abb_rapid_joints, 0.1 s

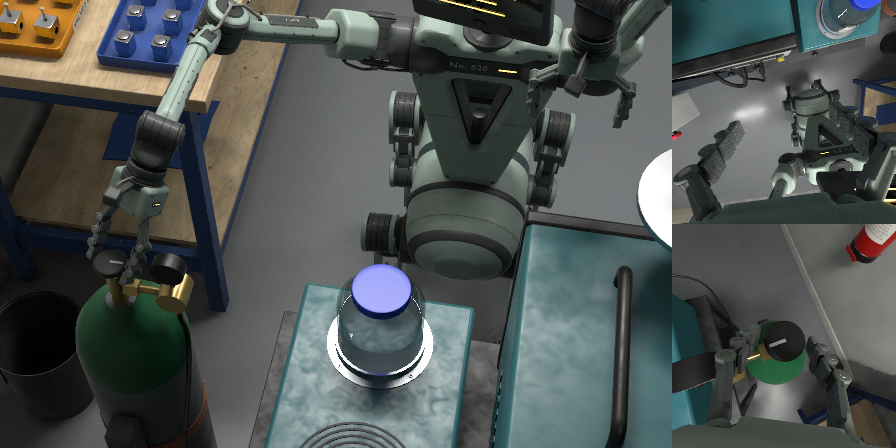R joints -46 131 52 59 -86 71 35, 718 -548 1034, 52 -30 -80, -51 -86 0, 69. L joints 164 15 -139 60 -24 115 -152, 455 158 1234, 0 0 -100, 0 -100 0, 116. Torso joints 235. Camera 1672 39 2500, -59 -13 -79, -19 98 -2
T_ROB_R: MoveAbsJ [-46.0,130.8,51.5,58.7,-85.7,70.9,34.7], vmax, fine, tool0;
T_ROB_R: g_MoveTo 69.3;
T_ROB_L: MoveAbsJ [164.1,14.8,-138.8,60.2,-23.8,115.0,-152.0], vmax, fine, tool0;
T_ROB_L: g_MoveTo 116.0;
Set_torso [235.2];

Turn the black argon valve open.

T_ROB_R: MoveAbsJ [-46.2,134.3,48.9,57.5,-87.5,72.8,44.3], vmax, fine, tool0;
